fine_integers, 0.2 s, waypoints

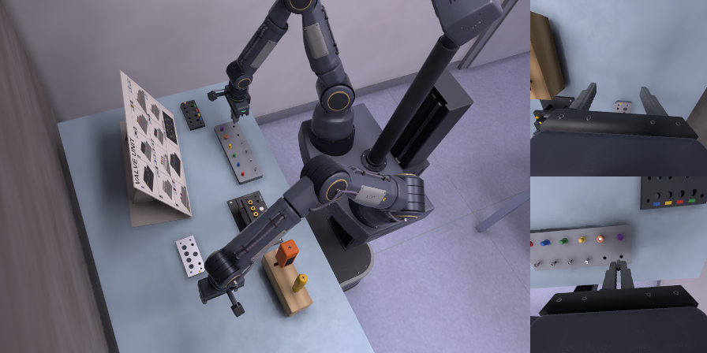R 329 -354 85, 0 0 -100, -1 -100 0, 7. L 617 214 133, 0 0 -100, 100 -1 0, 80. Base. Camera 773 490 1349, -30 -40 -86, -90 42 12
32916,-35438,8461,31383,-138,-26,666,61660,21449,13255,-22342,-22074,3,7993,0,0,0

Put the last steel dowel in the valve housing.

33930,-32391,10989,31416,-30,24,0,61706,21536,13238,-22442,-22010,-32,7993,-13,2,3
